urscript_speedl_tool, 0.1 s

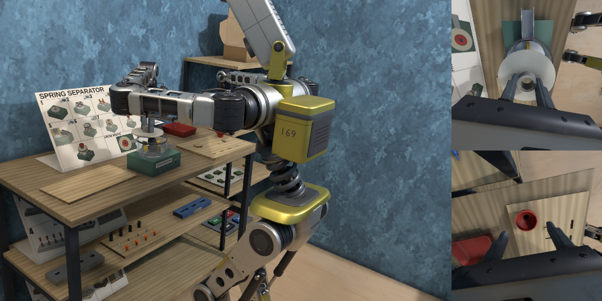R 15 470 1805, 0 100 0, 83 0 -56, 79. L -256 406 1353, 0 100 0, 69 0 -72, 34. Base. Camera 573, 3 33 94, 100 -8 0

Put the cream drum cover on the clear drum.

speedl(in_tool([0.000, 0.000, 0.000, 0.00, 0.00, 0.00]), a=5) # right
rq_move(72) # right
speedl(in_tool([0.053, -0.008, 0.053, 0.00, 0.00, 0.00]), a=5) # left
rq_move(199) # left
set_base([0.000, 0.000, 0.00])
